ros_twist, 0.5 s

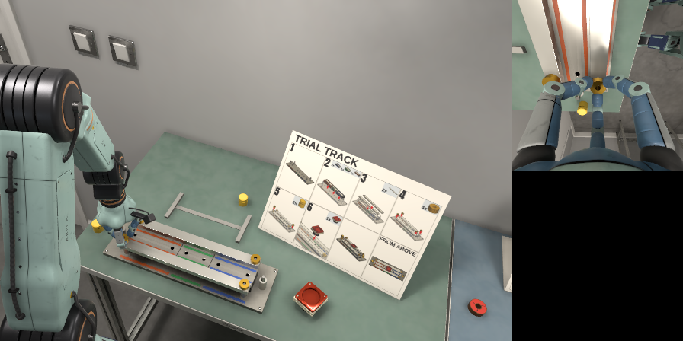R 324 114 78, 0 -1 -100, -88 48 0, 18, tips 0 -17 146, 15 9 147, -15 9 146. Base. Camera -194 -376 1011, 67 20 -71, 34 -94 6

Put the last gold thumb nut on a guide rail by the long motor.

twist: {linear: {x: 0.000, y: 0.000, z: -0.007}, angular: {x: 0.00, y: 0.00, z: 0.00}}
gripper: {position: 0.004}
thumb: {thumb_x: 0.000, thumb_y: 0.000, thumb_z: 0.000}
index: {index_x: 0.000, index_y: 0.000, index_z: 0.000}
middle: {middle_x: 0.000, middle_y: 0.000, middle_z: 0.000}
cmd_vel: {linear: {x: 0.000, y: 0.000}, angular: {z: 0.000}}
